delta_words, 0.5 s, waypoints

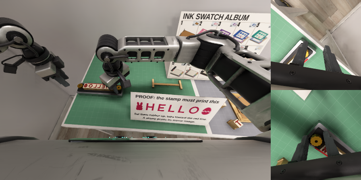R -78 371 235, 0 100 0, -65 0 -76, 34. L -327 339 256, 0 100 0, -44 0 90, 36. Base. Head 0 59. Camera 419, 0 86 52, 100 0 0

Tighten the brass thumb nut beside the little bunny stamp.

R right 1 down 1 away 3 ccw 29 B500500500
